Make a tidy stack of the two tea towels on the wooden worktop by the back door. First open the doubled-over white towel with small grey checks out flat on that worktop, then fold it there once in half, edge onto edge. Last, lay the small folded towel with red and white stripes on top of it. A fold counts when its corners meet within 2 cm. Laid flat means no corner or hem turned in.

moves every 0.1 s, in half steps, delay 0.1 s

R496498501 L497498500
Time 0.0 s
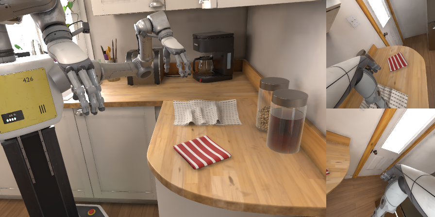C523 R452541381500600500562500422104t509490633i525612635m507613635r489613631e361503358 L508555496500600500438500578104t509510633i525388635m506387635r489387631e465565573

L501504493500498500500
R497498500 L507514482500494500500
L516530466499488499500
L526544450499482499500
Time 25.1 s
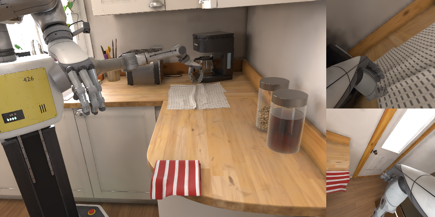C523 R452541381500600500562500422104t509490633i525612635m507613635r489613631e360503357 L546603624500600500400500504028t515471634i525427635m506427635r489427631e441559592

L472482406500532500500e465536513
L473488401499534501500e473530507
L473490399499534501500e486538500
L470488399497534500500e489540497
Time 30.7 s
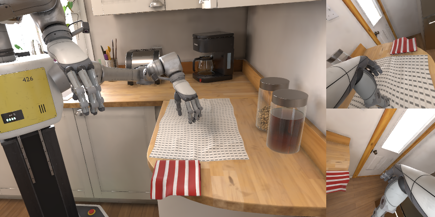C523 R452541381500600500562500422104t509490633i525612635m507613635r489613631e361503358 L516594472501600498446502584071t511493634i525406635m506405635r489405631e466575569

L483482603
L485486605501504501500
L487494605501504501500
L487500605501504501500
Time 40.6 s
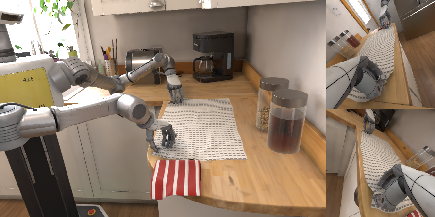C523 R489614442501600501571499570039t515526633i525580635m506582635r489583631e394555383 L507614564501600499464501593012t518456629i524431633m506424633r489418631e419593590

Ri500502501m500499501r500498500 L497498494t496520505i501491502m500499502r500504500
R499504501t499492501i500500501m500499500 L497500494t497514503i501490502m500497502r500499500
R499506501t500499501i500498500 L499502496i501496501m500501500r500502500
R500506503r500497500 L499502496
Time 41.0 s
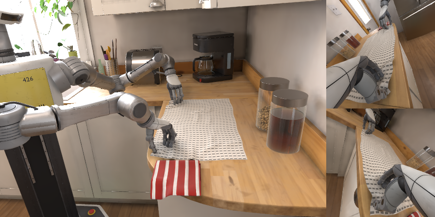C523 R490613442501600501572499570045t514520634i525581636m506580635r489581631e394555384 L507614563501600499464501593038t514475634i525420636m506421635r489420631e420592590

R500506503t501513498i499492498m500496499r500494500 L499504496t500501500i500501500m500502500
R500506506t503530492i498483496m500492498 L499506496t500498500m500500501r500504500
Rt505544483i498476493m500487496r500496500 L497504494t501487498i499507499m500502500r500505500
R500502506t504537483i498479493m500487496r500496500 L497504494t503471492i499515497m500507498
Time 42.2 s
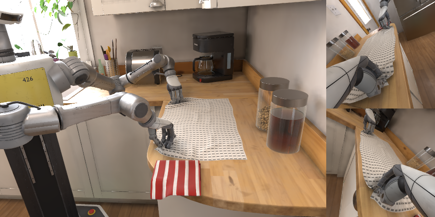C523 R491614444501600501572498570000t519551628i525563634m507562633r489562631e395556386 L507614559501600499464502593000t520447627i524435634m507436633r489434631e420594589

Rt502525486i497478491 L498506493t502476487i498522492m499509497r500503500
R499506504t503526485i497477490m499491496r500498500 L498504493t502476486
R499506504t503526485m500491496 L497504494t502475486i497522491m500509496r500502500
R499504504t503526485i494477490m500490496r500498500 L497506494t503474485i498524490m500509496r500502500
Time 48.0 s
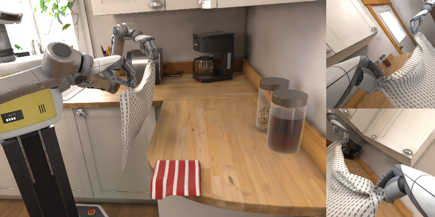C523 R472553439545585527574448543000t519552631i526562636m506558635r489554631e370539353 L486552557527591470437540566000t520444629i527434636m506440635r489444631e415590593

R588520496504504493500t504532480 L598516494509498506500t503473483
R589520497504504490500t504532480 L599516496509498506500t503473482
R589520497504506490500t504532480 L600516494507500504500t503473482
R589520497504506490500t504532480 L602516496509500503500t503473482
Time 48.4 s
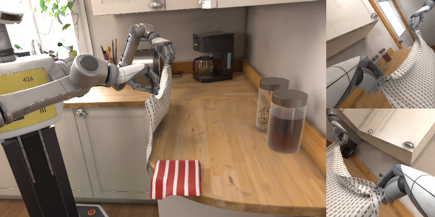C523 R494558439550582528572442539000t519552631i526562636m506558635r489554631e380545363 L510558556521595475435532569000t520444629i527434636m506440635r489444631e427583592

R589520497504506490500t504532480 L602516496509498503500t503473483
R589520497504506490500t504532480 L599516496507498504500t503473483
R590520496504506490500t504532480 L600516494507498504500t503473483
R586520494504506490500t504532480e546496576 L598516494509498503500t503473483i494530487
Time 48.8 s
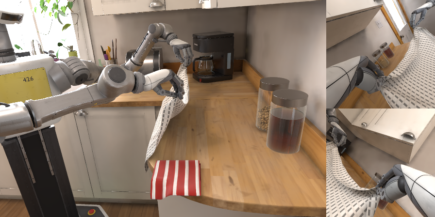C523 R512563438555578529570438535000t519552631i526562636m506558635r489554631e390549376 L530562555517596480434526570000t520444629i527434636m506440635r489444631e442574588

R576524496503506491500t504532480e544488579 L588520496509498503500t503473482
R558528498501504493500t504532480 L566528498509498503500t503473482
R528540500t504532480 L533542498509500503500t503472482i495531486m500512494r500501500
R503550500501502496500t504532480 L504554499509500506500t503472482
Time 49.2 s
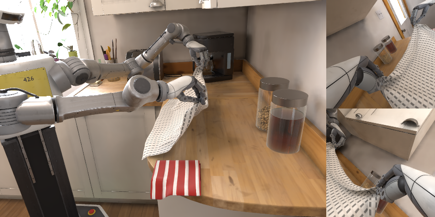C523 R528570438559575529568434533000t519552631i526562636m506558635r489554631e397548389 L547569555513598486432519571000t520444629i525433637m506440635r489444631e450568584

R493556499t504532480m499487494 L493558499509498506500t503472482
R492554500t504532480 L493556499509498506500t503472482m499513494
R493546502t504532480 L497548500506500506500t503472482
R493532504t504532480r500499500 L497534500504500504500t503472482
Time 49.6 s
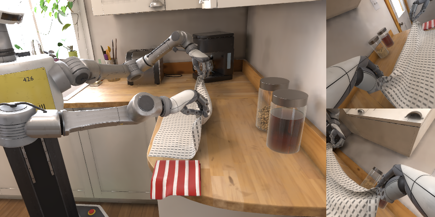C523 R528583438560574529567433532000t519552631i526562636m505557635r489554631e396560390 L547583555507599492431510572000t520444629i525433637m505440635r489445631e449571585

R493514502t504532480 L496516501t503472482
Rt504532480 Lt503472482
Rt504532480 Lt503472482
Rt504532480 Lt503472482
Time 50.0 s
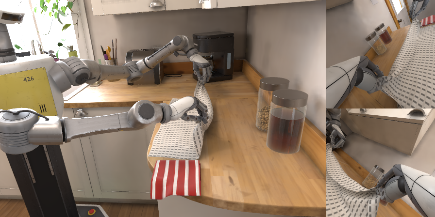C523 R527585438560574529567433532000t519552631i526562636m505557635r489553631e396562390 L546585555506600493431509572000t520444629i525433637m505441635r489445631e448572585

R496498501t504532480 Lt503472482
Rt504532480 Lt503472482
Rt504532480 Lt503472482
R493498502t504532480 Lt503472482
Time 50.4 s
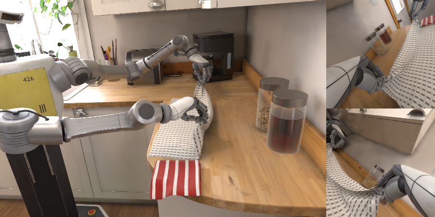C523 R528585438560574529567433532000t519552631i526562636m505557635r489553631e396562390 L547585555506600493431509572000t520444629i525433637m505441635r489445631e448572585

Rt504532480 Lt503472482
Rt504532480 Lt503472482
Rt504532480 Lt503472482
Rt504532480 Lt503472482
Rt504532480 Lt503472482
Rt504532480 Lt503472482
Rt504532480 Lt503472482
Rt504532480 Lt503472482
R486500503497498503500t504532480 L489500500500502500500t503472482
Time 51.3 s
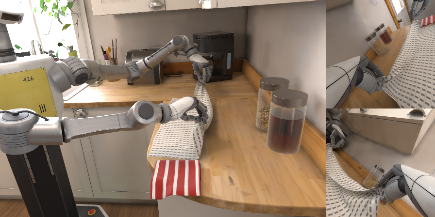C523 R527585438560575529567433532000t519552631i526562636m505557635r489553631e396563390 L546585555506600493431509572000t520444629i525433637m505441635r489445631e448572585

R475502506494496509500t504532480 L476504502500506500500t503472482
R458506509492494514500t504532480e491466472 L456508505501510501500t503472482
R439510514488490521500t504532480e488450463 L441514509501512501500t503472482
R428516517486488526500t504532480e490418465 L432518509501514501500t503472482
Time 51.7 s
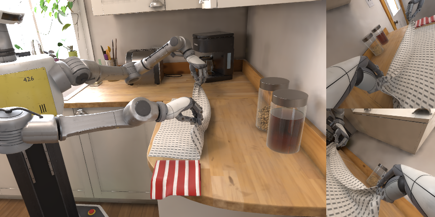C523 R519588439551582527572442539000t519552631i526562636m505557635r489553631e393557383 L538588556505600494436508576000t520444629i525433637m505441635r489445631e443576587

R425520517483486529500t504532480e495388479 L428522508501518501500t503472482
R428526514482484530500t504532480e501376501 L431528508501518501500t503472482
R434530514481484529500t504532480e503400514 L435532509503518503500t503472482
R439534514479484527500t504532480e504450515 L442538508504520504500t503472482
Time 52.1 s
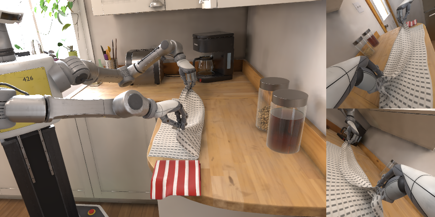C523 R504594442531593520576463553000t519553631i526563636m505557635r489553631e392536380 L524594557504600495446506584000t520444629i525433637m505441635r489445631e432582590

R442536514479482527500t504532480e506486514 L446540506504522504500t503472482
R448540514481482526500t504531480e512510517 L452544504503520503500t503472482
R455540512482482524500t504531480e513518521 L458542503503518503500t503472482
R468538510486486520500t504531480e515518525 L468540505503514503500t503472482
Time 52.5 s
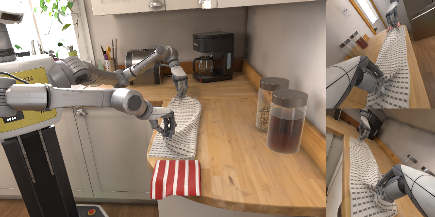C523 R493604444511599509573486567000t519553630i526563637m505557635r489553631e394535383 L514603558502600498459503591000t520444629i525434637m505441635r489445631e425586591

R482536507489492514500t504531480e519520529 L480536503503510503500t503472482
R494530503490496510500t504531480 L492532500t503472482
R499528501493498507500t504531480 L497528500t503472482
R500518500496500504500t504531480 L500518500t503472482
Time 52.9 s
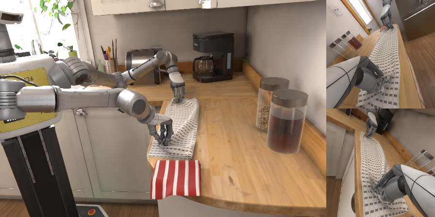C523 R491611444502600502571497570000t519554630i526563637m505557635r489553631e396539387 L512611559501600499463501593000t520444629i525434637m505441635r489445631e423589591

Rt504531480 Lt503472482
Rt504531480 Lt503472482
Rt504531480 Lt503472482
Rt504531480 L497498500t503472482
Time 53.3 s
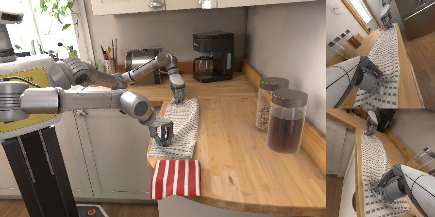C523 R491612444501600501571498570000t519554630i526563637m505557635r489553631e397540388 L512612559501600499463501593000t520444629i525434637m505441635r489445631e423589591

Rt504531480 Lt503472482
Rt504531480 Lt503472482
R499498499t504531480 Lt503472482
Rt504531480 Lt503472482
Rt504531480 Lt503472482
Rt504531480 Lt503472482
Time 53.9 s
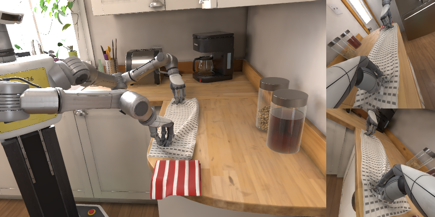C523 R491612444501600502571498570000t519554630i526563637m505557635r489553631e397540388 L512612559501600499463501593000t520444629i525434637m505441635r489445631e423589591

Rt504531480 Lt503472482
Rt504531480 Lt503472482
Rt504531480 L497496503t503472482
R494498500t504531480 L497494509t503472482
R493496502t504531480 L499492516t503472482
R493496502t504531480 L499494518t503472482
R493498502t504531480 L497498520t503472482
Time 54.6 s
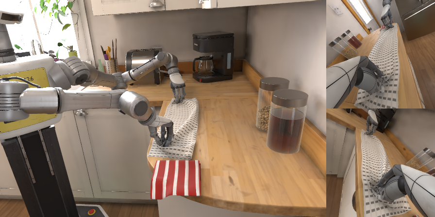C523 R491612444501600501571498570000t519554630i526563637m505557635r489553631e396539388 L512611562501600499463502593000t520444629i525434637m505441635r489445631e423588591

Rt504531480 L499502516t503472482
R494500500t504531480 L499504510t503472482
R494504500t504531480 L497506503t503472482
R496508501t504531480 L497506500t503472482
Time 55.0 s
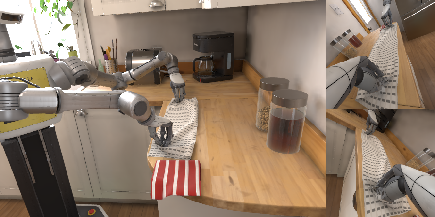C523 R490612444502600501571498570000t519554630i526563637m505557635r489553631e396540387 L512613564501600499463502593000t520444629i525434637m505441635r489445631e423588591

Rt504531480 L497504500t503472482
R497502500t503529481i494471486 Lt503473483i495530487m501511494
R496502499t501517491i496480491m501494496r499504500 L497502503t500486492i497522491m501506496r500497500
R493502499t498495501i498494497m501503499r500509500 L497500506t498507502i498509497m501498499r500492500
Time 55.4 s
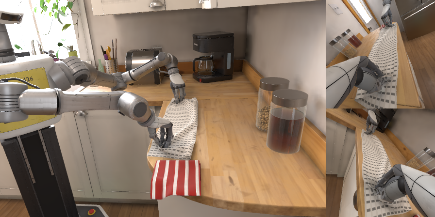C523 R490613444502600502571498570000t519554630i527563637m505557635r489553631e396540387 L512613564501600499463502593000t520444629i527434637m506441635r489444631e423589591

R493502499t497483504i498502499m501508500r500512500 L496500507t496520505i498501498m501494500r500490500
R493500499t496480505i497502499m501508501r500510500 Lt496523506m501493501r500491500
R493500496t496481504i498502499m501507501 L496500504t496520504i499499499r500494500
R493500496t498487502m500502500r500501500 L496498504t499507501m500498500r500498500
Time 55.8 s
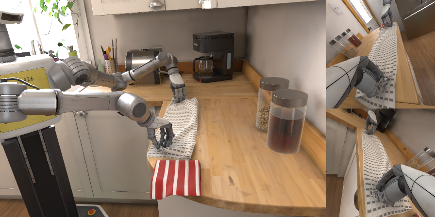C523 R489613444502600502571498570011t517538634i524565635m507566635r489566631e396540386 L512613565501600499463501593013t516464634i525435635m507434635r489433631e423589591

R493500496t498486501i500503500m500503500r500503500 L494498503t499506500i500497501m500498500r500498500
R493500496i501502500m500501500r500502500 L496498504
R493502496t498487500i501504500m500504500r500505500 L496498504t499507500i500495500m500496500r500497500
R493502496 L496498504t499504500i500498500m500498500r500498500
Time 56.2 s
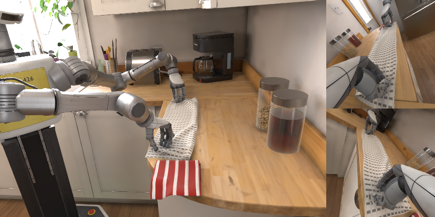C523 R489613443501600502571498570026t515528634i525569635m507569635r489570631e395539385 L511613566501600499463501593024t515470634i525431635m507431635r489430631e422588591

R493502496t498490500i500505500m500505500r500505500 L496498504t499506500i500495500m500495500r500496500
R491500494t499491500i500504500m500504500r500504500 L496498504i500497500m500497500
R491500494t499491500i500505500m500504500r500504500 L496498504t499507500i500495500m500495500r500495500
R493500496t499492500i500504500m500504500r500504500 L496498504t499504500i500498500m500498500r500498500
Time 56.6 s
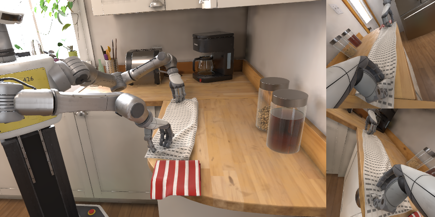C523 R488613442501600501571498570037t514521633i525574635m507574635r489574631e395539384 L511613567501600499463501593032t514475634i525427635m507427635r489426631e422588591

R494500497t499493501i500504500m500504500r500504500 L496498504t499506500i500495500m500495500r500495500
R493500496t499493501i500505500m500505500r500505500 L496498504i500497500m500497500r500497500
R493500496 L496498504t499506500i500495500m500495500r500495500
R493502496t499494500i500504500m500504500r500504500 L496498504t499504500i500498500m500498500r500498500
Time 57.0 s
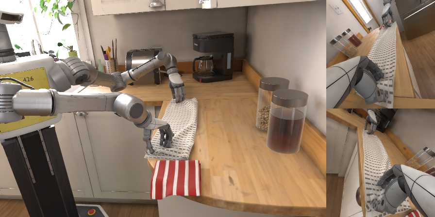C523 R487613441501600501571498570047t513517634i525580635m507580635r489580631e394539383 L511613568501600499463501593042t514480634i525422636m507422635r489421631e421588592

R493502496i500503500m500503500r500503500 L496498504t499506500i500495500m500495500r500496500
R493502496t499493500i500503500m500504500r500504500 L496498504t499504500i500497500m500497500
R493500496t499493500i500503500m500504500r500504500 L496498504t499504500i500495500m500495500r500495500
R493500496t499493500i500503500 L496498504t500499500i500498500m500498500r500497500
